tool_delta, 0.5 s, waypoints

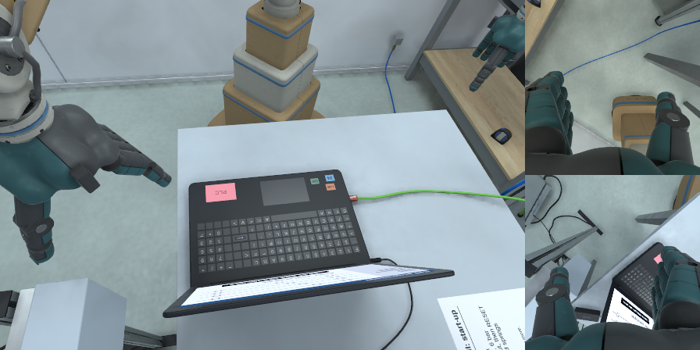R -231 422 209, 0 100 0, 60 0 80, 156, tips 0 -96 181, 43 93 184, 14 93 184, -14 93 184, -43 93 184. L 783 622 837, 0 100 0, -60 0 -80, 156, tips 0 97 180, 43 -93 183, 14 -93 183, -14 -93 183, -43 -93 183. Camera 648, 5 85 53, 100 -6 0

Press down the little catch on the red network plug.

R500500460500500500500 L500500460500500500500
